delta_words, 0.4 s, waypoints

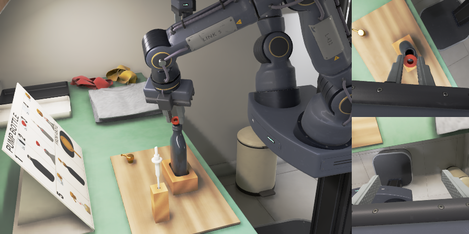R 12 287 1239, 0 100 0, -22 0 98, 110. L -17 412 859, 12 91 39, 96 0 -29, 23. Base. Camera 633, -2 43 90, 100 4 0

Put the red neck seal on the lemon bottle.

R right 0 tipaway 0 L right 1 down 4 away 8 tipaway 0 close 9 B500500500
